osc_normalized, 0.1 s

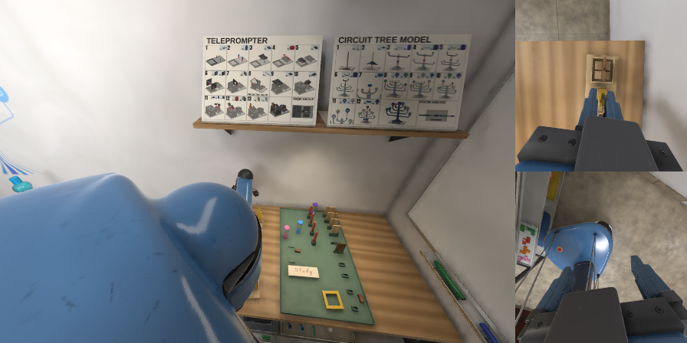R 227 -214 877, 0 0 -100, 0 -100 0, 94. L 312 752 924, -22 25 -94, 74 68 0, 15. Base. Head 60 35. Camera 74 76 1641, 41 71 -57, 87 -50 0

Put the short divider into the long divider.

[0.000, 0.000, 0.000, 0.000, 0.000, 0.000, -1.00, 0.074, -0.090, 0.025, 0.001, -0.009, -0.076, -0.18, 0.000, 0.000, 0.000, 0.000, 0.000]
